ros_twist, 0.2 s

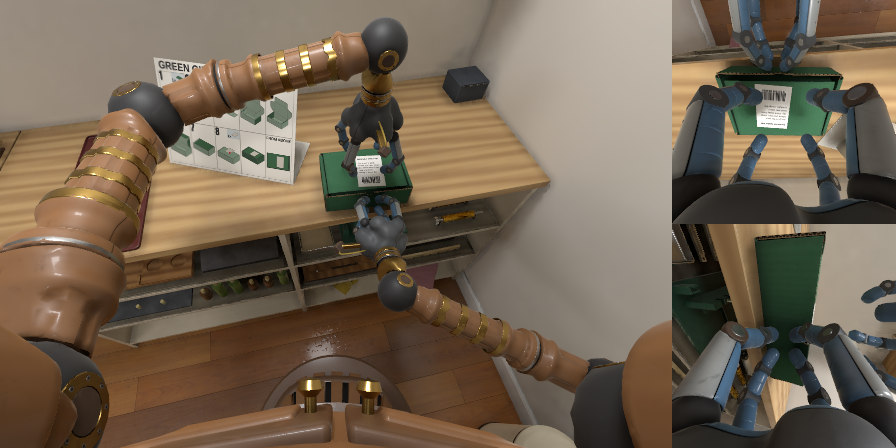R 586 -91 42, 96 11 -27, 27 -68 68, 30, tips 0 -25 179, 24 0 179, 0 24 178, -24 0 179. L 649 -66 167, 9 1 -100, -81 58 -7, 88, tips 0 55 179, 54 0 179, 0 -53 179, -53 0 179. Base. Head 1 57. Camera 105 -1 703, 54 1 -84, 2 -100 0

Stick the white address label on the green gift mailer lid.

right_twist: {linear: {x: 0.061, y: 0.010, z: 0.003}, angular: {x: 0.00, y: 0.00, z: 0.00}}
right_gripper: {position: 0.030}
right_thumb: {thumb_x: 0.000, thumb_y: 0.000, thumb_z: 0.000}
right_index: {index_x: 0.000, index_y: 0.000, index_z: 0.000}
right_middle: {middle_x: 0.000, middle_y: 0.000, middle_z: 0.000}
right_ring: {ring_x: 0.000, ring_y: 0.000, ring_z: 0.000}
left_twist: {linear: {x: -0.014, y: 0.178, z: 0.094}, angular: {x: 0.08, y: 0.17, z: 0.00}}
left_gripper: {position: 0.091}
left_thumb: {thumb_x: 0.000, thumb_y: 0.000, thumb_z: 0.000}
left_index: {index_x: 0.000, index_y: 0.000, index_z: 0.000}
left_middle: {middle_x: 0.000, middle_y: 0.000, middle_z: 0.000}
left_ring: {ring_x: 0.000, ring_y: 0.000, ring_z: 0.000}
cmd_vel: {linear: {x: 0.000, y: 0.000}, angular: {z: 0.00}}
head: {pan: 0.00, tilt: 0.00}
